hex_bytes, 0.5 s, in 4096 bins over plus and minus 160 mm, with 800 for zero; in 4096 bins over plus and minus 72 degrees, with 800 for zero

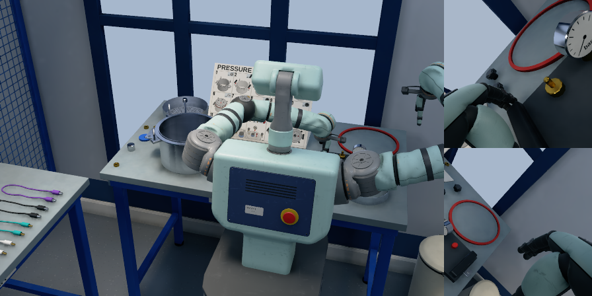R 626 780 1469, 0 100 0, 29 0 96, 81, tips 13 -10 103, 18 89 104, 3 90 105. L 379 1038 1654, 0 100 0, -29 0 -96, 81, tips 13 17 100, 18 -91 103, 3 -90 105. Base. Camera 1924, -1 52 85, 100 1 0

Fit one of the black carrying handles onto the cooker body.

8008008008008008000008008008008008008008008008008008007F280080080009C7FF77A81E80189883380082D809800800800
